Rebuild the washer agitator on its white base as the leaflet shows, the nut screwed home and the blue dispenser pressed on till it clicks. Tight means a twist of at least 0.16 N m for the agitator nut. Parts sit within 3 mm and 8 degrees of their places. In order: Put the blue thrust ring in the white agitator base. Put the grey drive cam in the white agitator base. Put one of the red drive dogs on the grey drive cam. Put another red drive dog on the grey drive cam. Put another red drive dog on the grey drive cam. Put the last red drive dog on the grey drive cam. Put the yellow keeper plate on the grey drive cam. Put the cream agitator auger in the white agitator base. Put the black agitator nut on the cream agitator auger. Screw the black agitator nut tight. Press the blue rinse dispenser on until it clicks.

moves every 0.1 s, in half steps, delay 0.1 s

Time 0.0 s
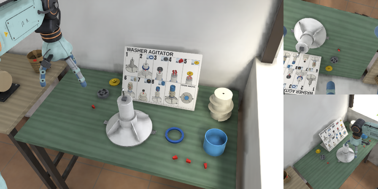C544 R430629411500600500418500558142t500418647i571541647m429541647e414566326

hold
B503502502
B510506506
B520512513
B530518519
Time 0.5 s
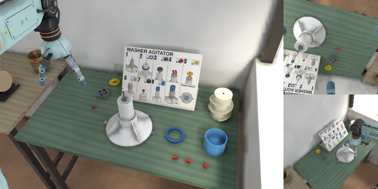C544 R428629416500600501417500556142t500418647i571541647m429541647e414566331

B538524525
B544528529
B549532532
B553534535
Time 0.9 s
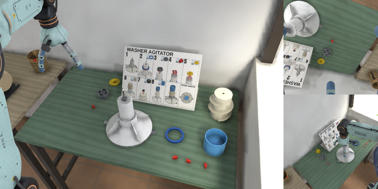C544 R419629440500600500413500549142t500418647i571541647m429541647e412566353

B554535536
B554534536
B551532533
B548531531
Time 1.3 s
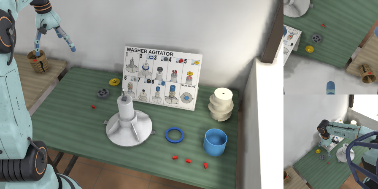C544 R404630469500600500408500539142t500418647i571541647m429541647e407566382

B542527528
B534521523
B525516517
B516510511
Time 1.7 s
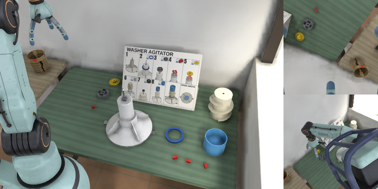C544 R393630487500600500405500532142t500418647i571541647m429541647e402566400

B507504505
hold
hold
hold
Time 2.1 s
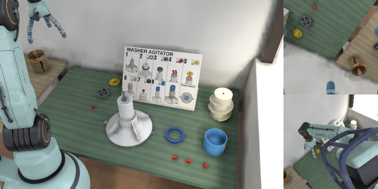C544 R392629488500600500405500531142t500418647i571541647m429541647e401566402

hold
hold
hold
hold
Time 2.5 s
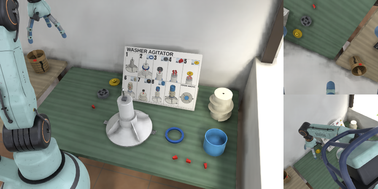C544 R391630488500600500405500531142t500418647i571541647m429541647e401566402

R520512491500508500500t500511500i491495500m509495500
R545524481500518500500t500512500i490494500m510494500
R567534472500528500500t500511500i490495500m510495500
R581544464500534500500t500500501i498499501m502499501
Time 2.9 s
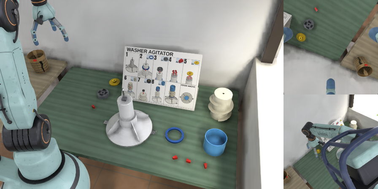C544 R400634485500600500410500543125t500430647i561535647m439535647e403565398

R587548463500536500500t500508502i487493503m513493503
R589546462499536498500t500499499i499499499m501499499
R589544462499534498500t500501498
R590546459499536498500t500500499i500500499m500500499
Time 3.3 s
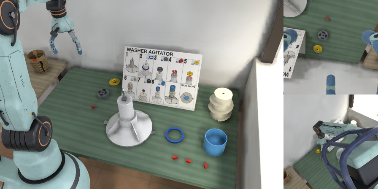C544 R420645476499600500425499566117t500431647i556533648m444533648e405563392

R591546461499536498500t500513501i485491501m515491501
R590544464501536497500t500501500i502501500m498501500
R588544465501536497500t500497499i505503499m495503499
R587542463499538498500t500493499
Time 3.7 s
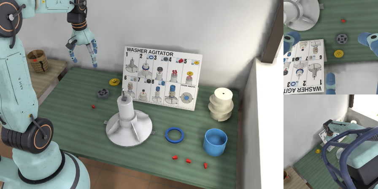C544 R439655467500600501446499584111t500435647i555531648m445531648e408563392

R587538463499538498500
R586538464499538498500
R584534465499538498500
R582532466499536498500
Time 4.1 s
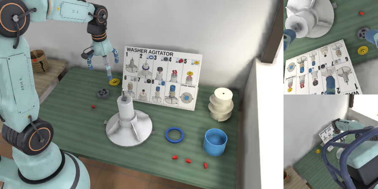C544 R458663459499600500473500596120t500432647i559534647m441534647e412565395

R583534468499536498500
R580538467499538498500
R578540466501538497500
R575544466501536497500
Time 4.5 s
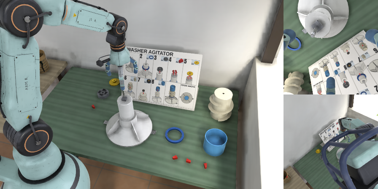C544 R476671451499600500501500600120t500432647i559534647m441534647e421567399

R572550465499536498500
R570558466499538498500
R567564464499538498500
R564570463499536498500
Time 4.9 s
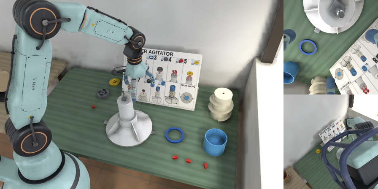C544 R491684443500600500529500596120t500432647i559534647m441534647e432572403

R563576461499538498500
R561582462499538498500
R556586465502536499500
R552588465502534499500
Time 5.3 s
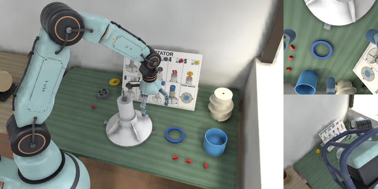C544 R504702435499600500555500584120t500432647i559534647m441534647e447581406

R551590464499536498500
R547590466499536498500
R544584468501534497500
R540576470501532497500
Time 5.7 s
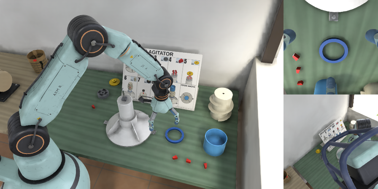C544 R515721427499600500575500566120t500432647i559534647m441534647e461593407

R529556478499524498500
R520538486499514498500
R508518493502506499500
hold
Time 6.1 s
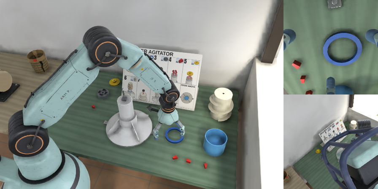C544 R520730423500600500583500556120t500432647i559534647m441534647e467600407

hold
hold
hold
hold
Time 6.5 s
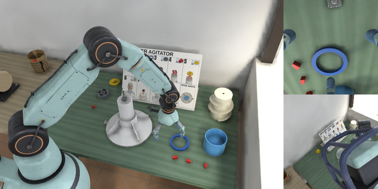C544 R520730423500600500583500556120t500432647i559534647m441534647e467600407

hold
hold
R511510480
R525520455
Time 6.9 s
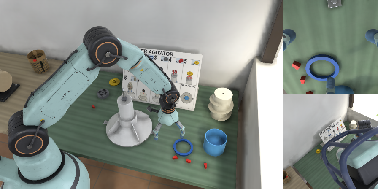C544 R521731422500600500583500556120t500432647i559534647m441534647e468601406

R537528437
R541530427
R534530439497500499500
R524526461
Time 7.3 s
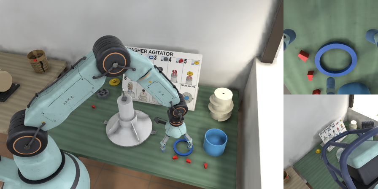C544 R528737408500600500583500556120t500432647i559534647m441534647e475606399

R511526480
R505524493
R502516499
hold
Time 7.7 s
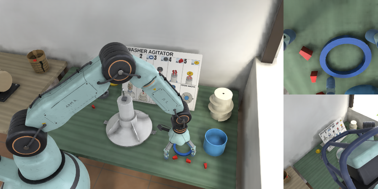C544 R530742405500600499583500556120t500432647i559534647m441534647e478610398

hold
hold
Ri493496500m507496500
hold
Ri493496500m507496500
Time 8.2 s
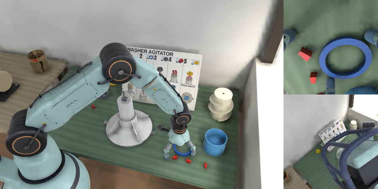C544 R530742405500600499583500556113t500432647i554531647m446531647e478610398

Ri496498500m504498500
Ri497498500m503498500
Ri495497500m505498500
Ri494497500m506497500
Ri492497500m508497500
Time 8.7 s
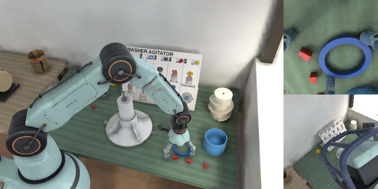C544 R530742405500600499583500556108t500432647i552528646m448529646e478610398

Ri491498500m509497500
Ri490499500m510498500
Ri489500500m511499500
hold
R498496501
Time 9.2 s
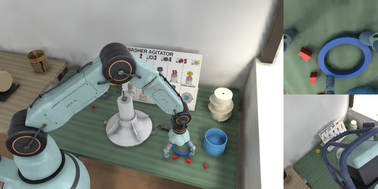C544 R530742405500600499583500556107t500432647i551529646m449528646e478610398

R497474502500502500500
R493448504500504500500
R479424512500512500500
R464412521500520500500
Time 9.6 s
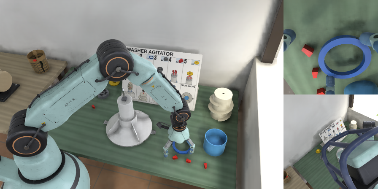C544 R529734406500600499585500553107t500432647i551529646m449528646e473602398

R458406527500524500500
R456402528501526502500
R456404528501524502500
R456404528501522502500
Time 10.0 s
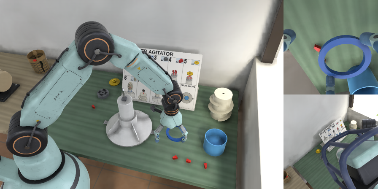C544 R520713412501600500593499537107t500432647i551529646m449528646e458586398

R451404531499524503500
R447408533499524503500
R444414535498524501500
R439418538500524500500
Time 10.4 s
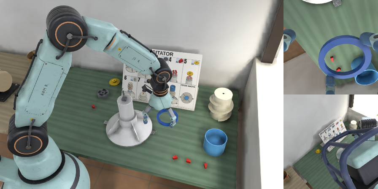C544 R509693419501600500598499520107t500432647i551529646m449528646e441575397

R434426541501526502500
R430428543501528502500
R427438545499526503500
R421444548499524503500
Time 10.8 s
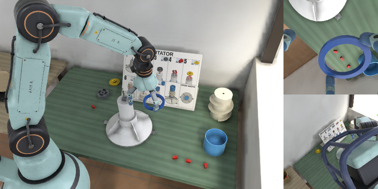C544 R494677428501600500600499500107t500432647i551529646m449528646e425567395

R417452548501522502500
R415458549501522502500
R417472553501526502500
R425492550501528502500
